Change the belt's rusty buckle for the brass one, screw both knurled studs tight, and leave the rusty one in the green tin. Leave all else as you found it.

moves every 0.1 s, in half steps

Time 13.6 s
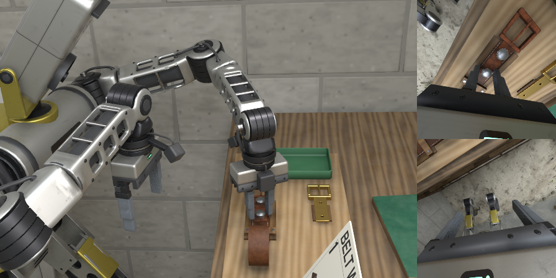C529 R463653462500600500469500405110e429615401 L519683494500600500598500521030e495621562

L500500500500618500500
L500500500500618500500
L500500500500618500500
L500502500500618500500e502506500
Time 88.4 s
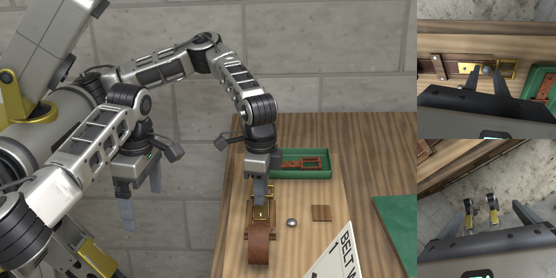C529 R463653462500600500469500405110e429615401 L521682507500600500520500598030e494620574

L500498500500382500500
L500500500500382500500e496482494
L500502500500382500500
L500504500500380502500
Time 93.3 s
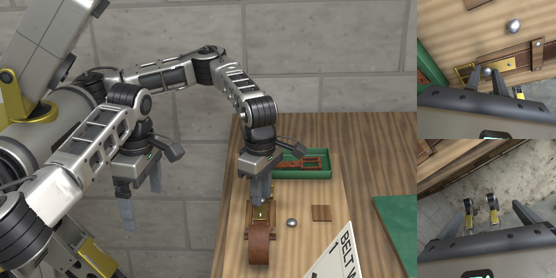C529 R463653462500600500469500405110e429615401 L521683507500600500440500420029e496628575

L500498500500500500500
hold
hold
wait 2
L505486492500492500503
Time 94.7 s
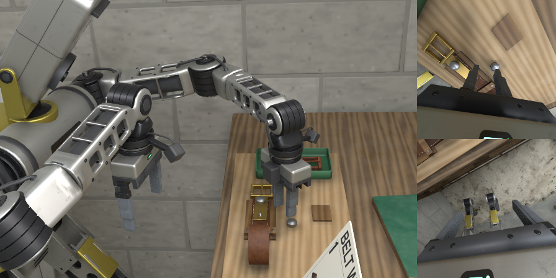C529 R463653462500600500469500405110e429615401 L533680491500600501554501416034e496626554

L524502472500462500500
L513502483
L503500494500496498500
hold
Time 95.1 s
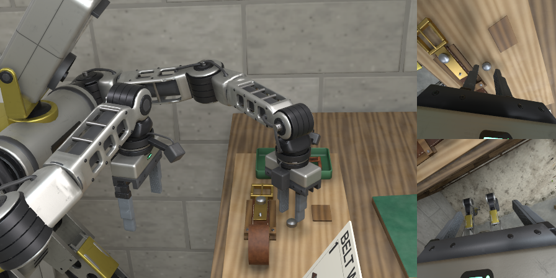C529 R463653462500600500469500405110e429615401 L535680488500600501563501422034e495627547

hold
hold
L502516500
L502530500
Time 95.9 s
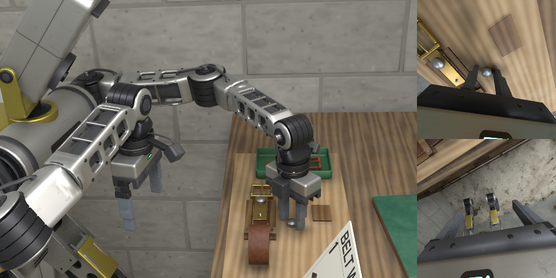C529 R463653462500600500469500405110e429615401 L535686488500600500563500422034e495630548

hold
L500500498498500500466
hold
hold
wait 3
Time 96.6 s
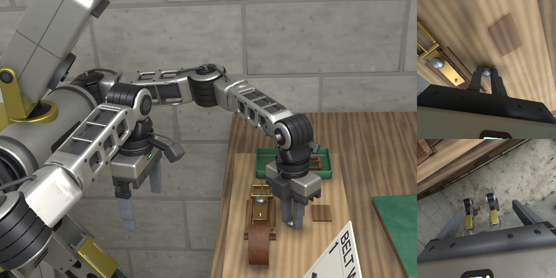C529 R463653462500600500469500405110e429615401 L535686488500600500563500422020e495630548

L500486502500496500500
L498472502500486500500
L496474502500454500500
L494484502502422500500e496482502
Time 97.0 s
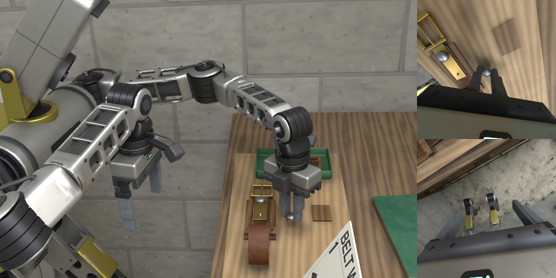C529 R463653462500600500469500405110e429615401 L535682488500600500575500434020e495628549

L490490505500404502500e499482508
L488490505500398500500
L488492505500396500500
L486496505500398500500
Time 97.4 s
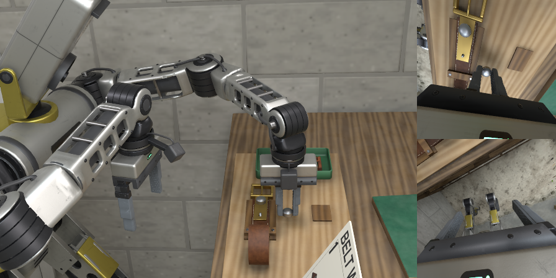C529 R463653462500600500469500405110e429615401 L533680489500600500600500492020e495625551

L486498505500398500500
L486496505500396500500
L486498505500396500500
L486500505500396500500
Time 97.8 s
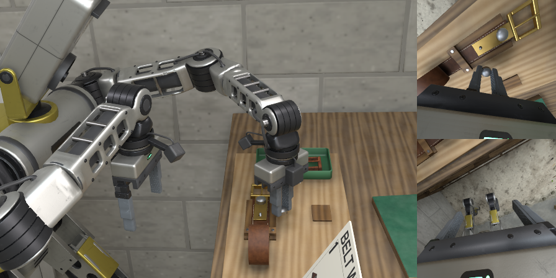C529 R463653462500600500469500405110e429615401 L530679491500600500570500572020e495622554

L486500505500396500500
L488498505500396500500e497482508
L488498505500396502500e495480508
L486498505500396502500
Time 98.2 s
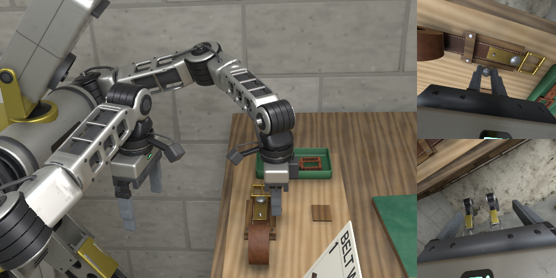C529 R463653462500600500469500405110e429615401 L527679492500600500499500600020e494619556

L486500505500396500500
L485500507500398500500
L485498507500398500500
L485500507500396500500
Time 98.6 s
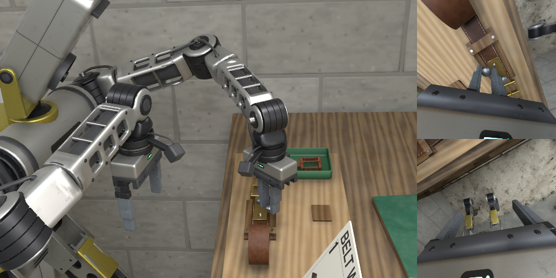C529 R463653462500600500469500405110e429615401 L524679493500600500429500571020e494616558

L486500505500398500500
L484502505500406502500
L484504503500434502500
L484506505500466500500
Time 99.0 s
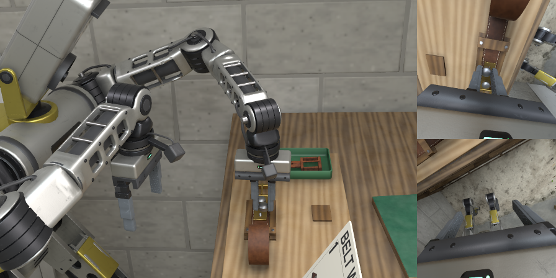C529 R463653462500600500469500405110e429615401 L520679494500600500401500513020e493613560

L490502505500488500500
hold
L500500500
L500500498500500500500
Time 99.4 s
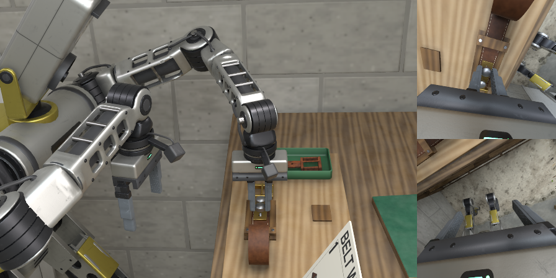C529 R463653462500600500469500405110e429615401 L519680495500600500400500507020e492612561

hold
L500500500
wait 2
L500510498
L502518498
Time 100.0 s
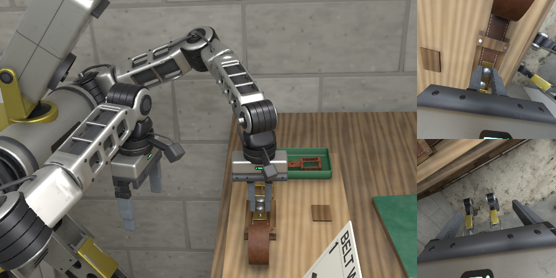C529 R463653462500600500469500405110e429615401 L519681494500600500400500507020e493613560

L502518500
L500512502
L500506502
hold
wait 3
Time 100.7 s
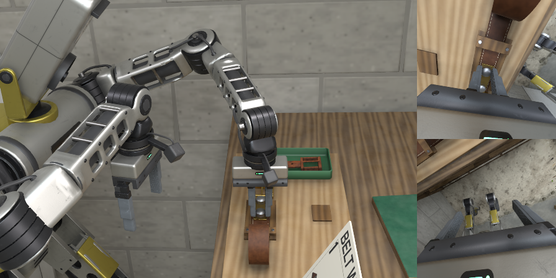C529 R463653462500600500469500405110e429615401 L519683494500600500400500507020e493614560

L500502500500548500500e500500500
L500502500500598500500
L500502500500618500500
L500502500500618500500
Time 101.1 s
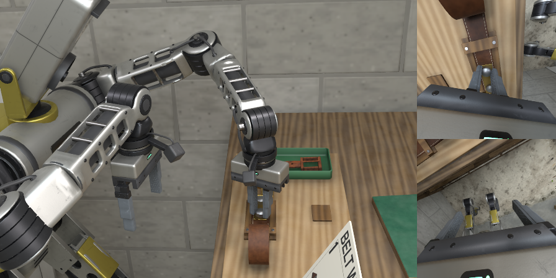C529 R463653462500600500469500405110e429615401 L519683494500600500414500552020e494616561

L500502500500618500500
L500502500500620500500
L500502500500620500500
L500502500500618500500
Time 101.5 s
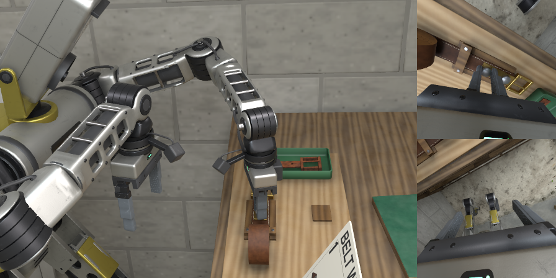C529 R463653462500600500469500405110e429615401 L519683495500600500498500600020e495619562

L502502498500618500500
L502502498500620500500e502508500
L502502498498620500500
L502502496498618500500
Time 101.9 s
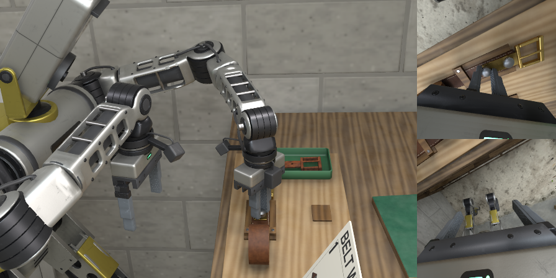C529 R463653462500600500469500405110e429615401 L519683495500600500577500564020e495622562

L500502496498618500500
L500502496498620500500
L500502496500620500500
L500502496500618500500
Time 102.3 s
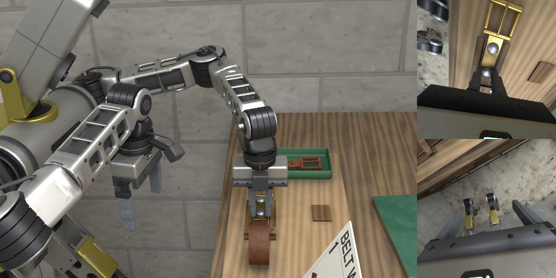C529 R463653462500600500469500405110e429615401 L519683495500600500598500481020e496625562

L500502498500618500500
L500502498498620500500e500504504
L498502498500620500500
L498502500500620500500
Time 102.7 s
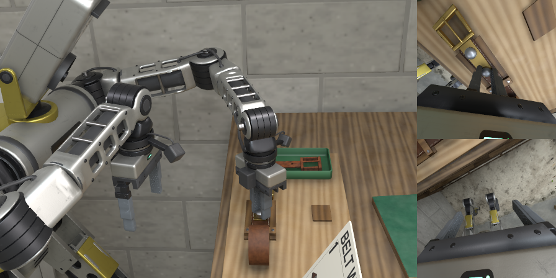C529 R463653462500600500469500405110e429615401 L520683494500600500556500417020e496626563

L498502500500620502500
L498502500500618502500
L498502500500618500500
L498502500500610500500
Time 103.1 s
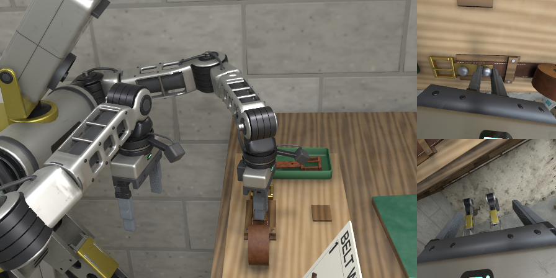C529 R463653462500600500469500405110e429615401 L519683494500600500471500404020e497628563

L498502502500570500500
hold
hold
hold
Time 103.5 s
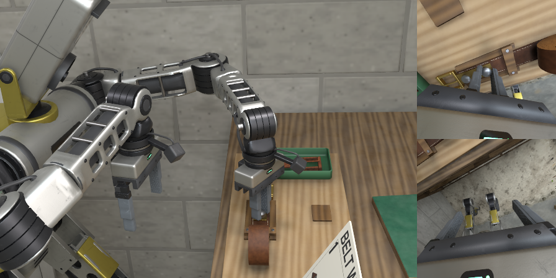C529 R463653462500600500469500405110e429615401 L519683494501600499434500425020e497629563

L498502502502500502515
L498502502502500502510
hold
hold
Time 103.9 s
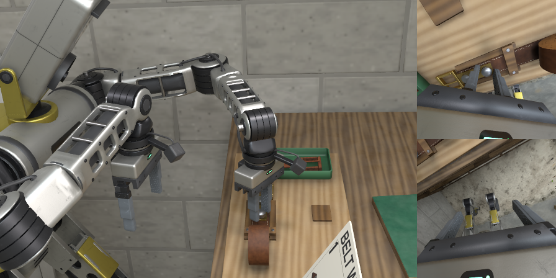C529 R463653462500600500469500405110e429615401 L519684494500600500434500425030e497629563

L502498500500472500500
L502498500500424500500e498488500
L500498500500392500500
L500500500500384498500
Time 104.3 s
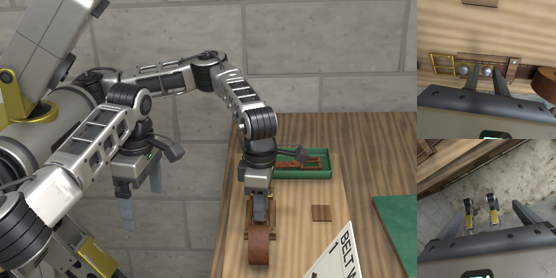C529 R463653462500600500469500405110e429615401 L519683494500600500476500403030e497627563

L500500500500382500500
L500500500500382500500
L500500500500382500500
L500500500500382500500
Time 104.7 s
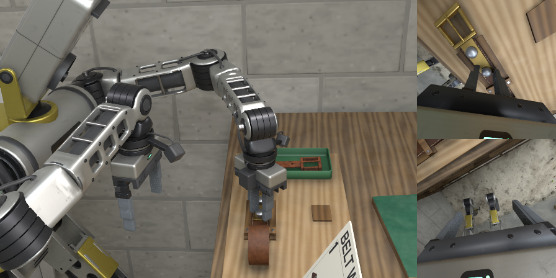C529 R463653462500600500469500405110e429615401 L519683494500600500560500420030e496626563

L500500500500382500500e498488498
L500500500500382500500
L500500500500382500500
L500500500500382500500
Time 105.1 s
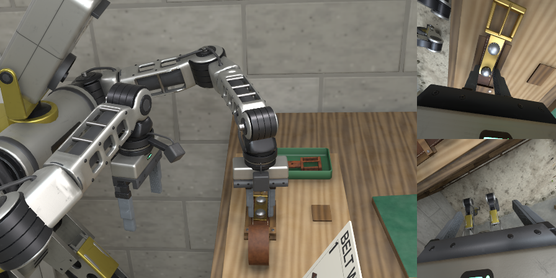C529 R463653462500600500469500405110e429615401 L519683494499600500600501507030e496624562

L500500500500382500500
L500500500500382498500e496482498
L500500500500382500500
L500500500500382500500
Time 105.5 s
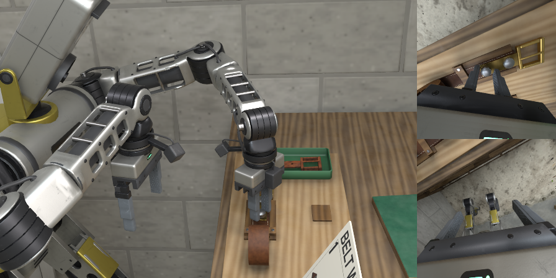C529 R463653462500600500469500405110e429615401 L519683494500600500566500575030e495621562

L500500500500382500500
L500500500500382500500
L500500500500380500500
L500500500500380500500
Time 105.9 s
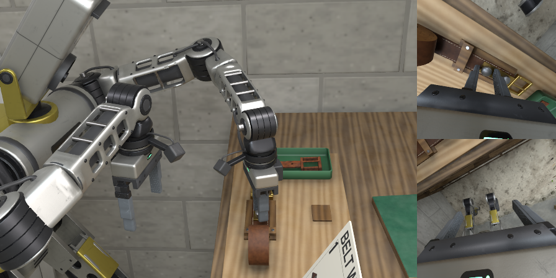C529 R463653462500600500469500405110e429615401 L519684494500600500471500596030e495619562

L500500500500382500500e494478495
L500500500500382500500
L500500500500408500470
L500500500500456500500
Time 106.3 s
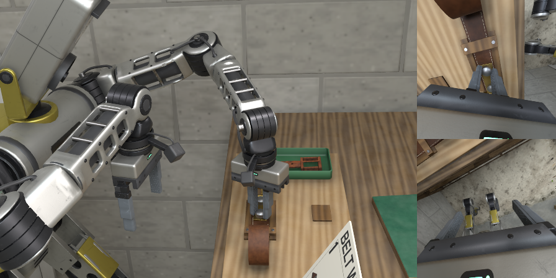C529 R463653462500600500469500405110e429615401 L519684494500600500416500555021e494615561

hold
hold
L500500500500526500500
L500500500500574500500
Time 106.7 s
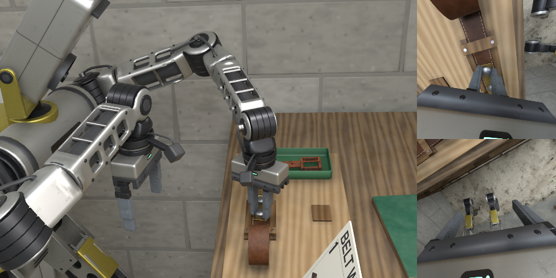C529 R463653462500600500469500405110e429615401 L519684494500600500422500563021e494616561

L500498500500606500500
L500498500500616500500
L500498500500618500500
L500498500500620500500
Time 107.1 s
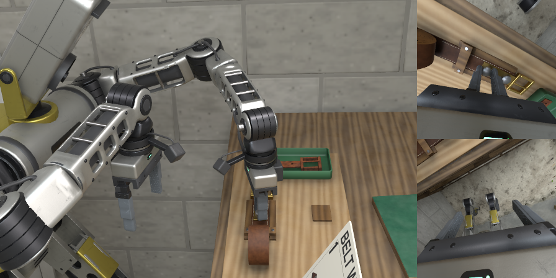C529 R463653462500600500469500405110e429615401 L519684494500600500498500600021e495619562

L500498500500620500500
L500498500500618500500
L500498500500618500500e502506500
L498498500500618500500
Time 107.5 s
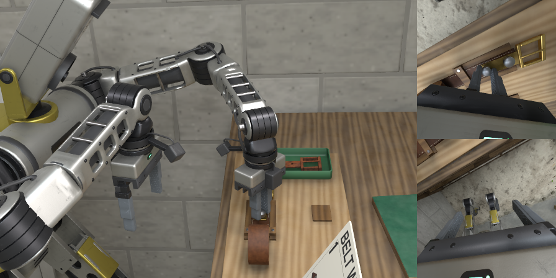C529 R463653462500600500469500405110e429615401 L519684494500600500569500572021e495622562

L498498500500618500500
L500498500500618500500
L500498500500618500500
L500500500500618500500
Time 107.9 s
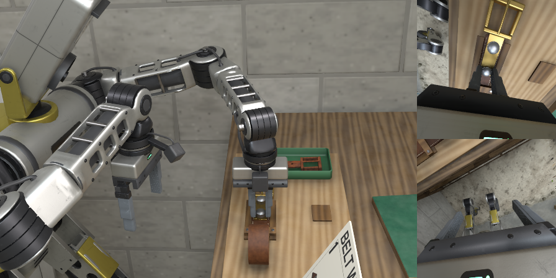C529 R463653462500600500469500405110e429615401 L519684494500600500598500481021e496625562

L500500500500620500500
L500498500500620500500e500502500
L500498500500618500500
L502498500500618500500
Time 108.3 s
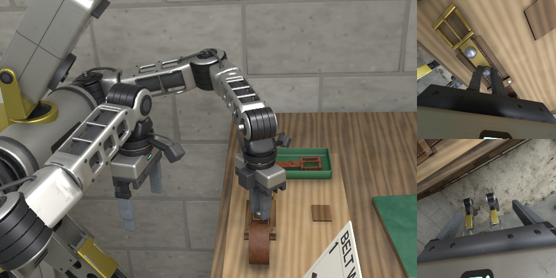C529 R463653462500600500469500405110e429615401 L519684494500600500546501411021e496626563

L502498500500618500500
L502498498498618500500
L502498498498618500500
L502498498498618498500
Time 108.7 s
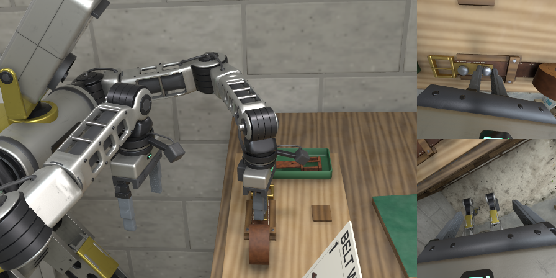C529 R463653462500600500469500405110e429615401 L519684494499600501460500408021e497629563

L502498498498592498500
L502498498500546500500
hold
hold
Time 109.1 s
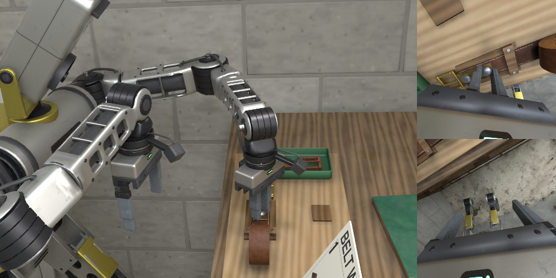C529 R463653462500600500469500405110e429615401 L519684494499600501434500425021e497629563

L502498500498498498515
L502498500498498498509
L500500500
hold
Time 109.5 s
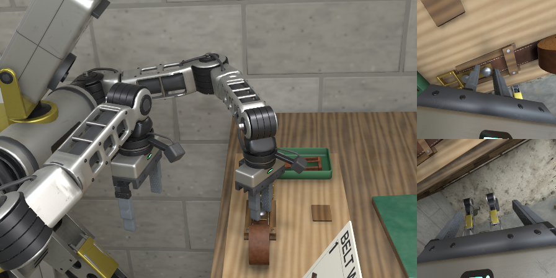C529 R463653462500600500469500405110e429615401 L520683494500600500434500425030e497629563

L498502500502492500500
L498502500502450500500e498488498
L500500500500406500500
L500498500498386500500
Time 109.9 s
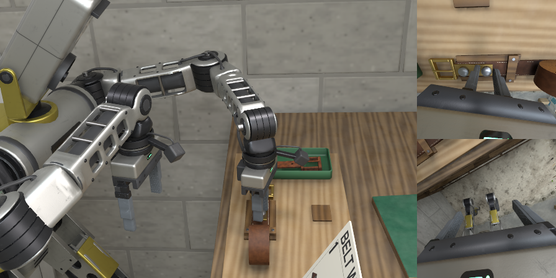C529 R463653462500600500469500405110e429615401 L519683494500600500465501406030e497628563

L500500500498382500500
L500500500500382500500
L500500500500382500500
L500500500500382500500
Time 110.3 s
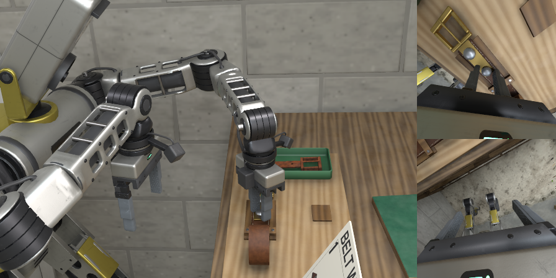C529 R463653462500600500469500405110e429615401 L519684494500600500560500420030e496627563

L500500500500382500500e498488498
L500500500500382500500
L500500500500382500500
L500500500500382500500
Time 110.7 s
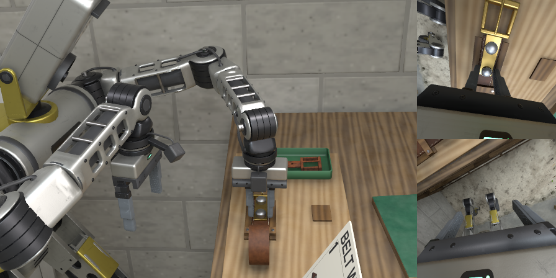C529 R463653462500600500469500405110e429615401 L519684494500600500600500496030e496625562

L500500498500382500500
L500500500500382500500e496484498
L500500500500382500500
L498500500500382500500
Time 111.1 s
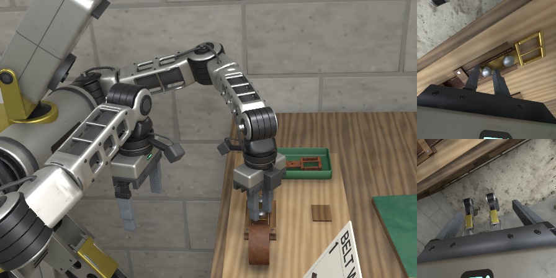C529 R463653462500600500469500405110e429615401 L519684494500600500566500575030e495622562

L500500500500382500500
L500498502500382500500
L498498502500382500500
L498500500500382500500
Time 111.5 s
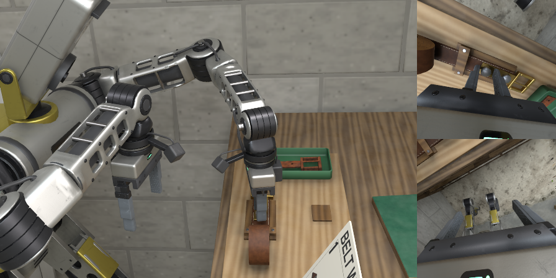C529 R463653462500600500469500405110e429615401 L519683495500600500483500599030e495620562

L500502500500380500500e496482494
L502500500500380500500
L502498500500390500470
L500500500500432500500
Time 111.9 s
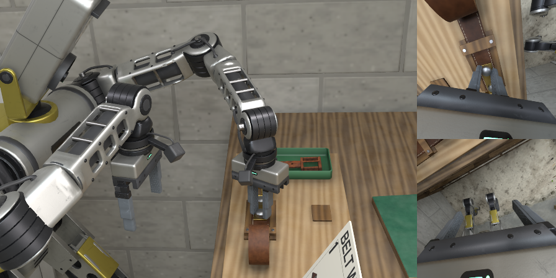C529 R463653462500600500469500405110e429615401 L519683494500600500416500554021e494616561

L498500500500476500500
L500500500500496500500
L500500500500508500500
L500500500500550500500
